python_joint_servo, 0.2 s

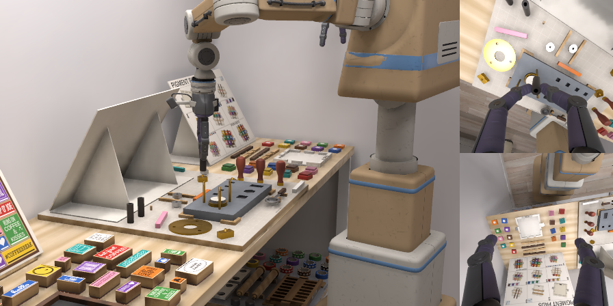R joints 131 30 -93 124 -84 39 96, 287 -195 402, 0 0 -100, 0 100 0, 126, tips 0 -74 146, 0 74 147. L joints 99 66 -114 109 -73 -2 -96, 325 430 164, 1 0 -100, 67 -74 0, 10, tips 0 13 145, 0 -13 146. Torso joints 603. Base. Camera -598 1701 540, 54 -81 -23, -83 -56 1
right.servo_j([2.295, 0.518, -1.624, 2.168, -1.459, 0.686, 1.675])
right.gripper.move(0.126)
right.move_thumb(0.000, -0.074, 0.146)
right.move_index(0.000, 0.074, 0.147)
left.servo_j([1.736, 1.157, -1.997, 1.900, -1.280, -0.035, -1.681])
left.gripper.move(0.010)
left.move_thumb(0.000, 0.013, 0.145)
left.move_index(0.000, -0.013, 0.146)
torso.move(0.603)
base.move(0.000, 0.000, 0.000)

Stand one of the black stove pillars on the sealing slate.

right.servo_j([2.305, 0.517, -1.622, 2.162, -1.464, 0.697, 1.669])
left.servo_j([1.731, 1.150, -2.025, 1.896, -1.250, -0.038, -1.689])
left.gripper.move(0.000)
left.move_thumb(0.000, 0.003, 0.142)
left.move_index(0.000, 0.002, 0.140)
torso.move(0.599)
